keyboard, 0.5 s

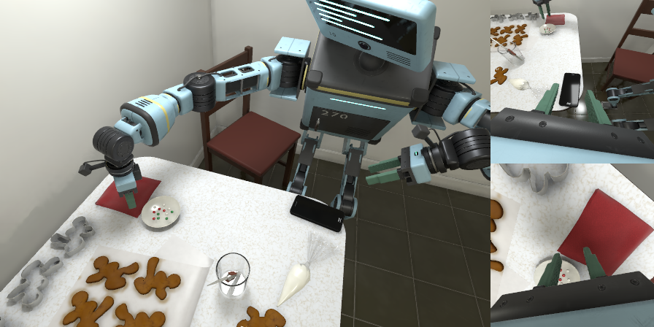R -318 667 514, -6 100 -3, -47 0 88, 42. L 347 513 490, -73 64 23, 45 20 87, 50. Camera 722, 2 70 71, 100 -4 0

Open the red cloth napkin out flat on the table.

R> a5 f14 w1 q1
